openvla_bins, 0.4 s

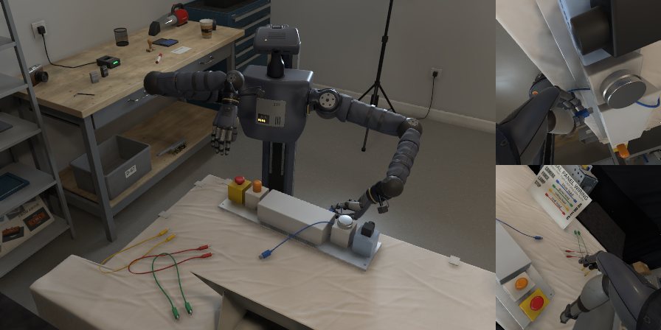R -63 -77 1565, 0 83 55, -27 53 -80, 96, tips 15 -12 123, 21 106 124, 4 106 125, -13 107 122, -28 104 102. L 316 157 1598, -95 -5 31, -14 -81 -56, 6, tips 15 -45 123, 24 -67 125, 6 -66 125, -10 -43 56, -22 -42 51. Base. Camera 1081, 0 -83 -55

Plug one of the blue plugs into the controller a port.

128 128 128 128 128 128 255 128 128 128 128 128 128 128 128 128 128 128 128 128 128 128 125 138 128 128 128 128 0 128 128 128 128 128 128 128 128 128 128 128 128 128 128 128 128 128 128
